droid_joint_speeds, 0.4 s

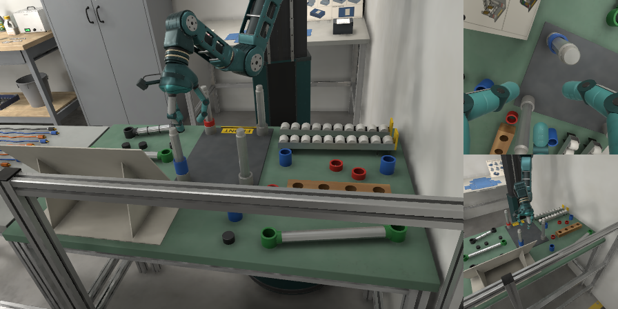R joints 44 27 107 15 -97 163, 430 -305 234, -1 0 -100, -94 35 1, 54, tips 0 -35 152, 31 18 153, -30 17 152. Torso joints 811. Base. Camera 1287 -118 664, -84 -8 -54, -2 99 -11

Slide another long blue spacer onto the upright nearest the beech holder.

[-0.47, 0.06, -0.62, -0.05, 0.56, -0.05, 0.64, 0.000, 0.000, 0.000, 0.000, 0.000, 0.000, 0.000, 0.000, 0.000, 0.000, 0.000, 0.000, 0.000]
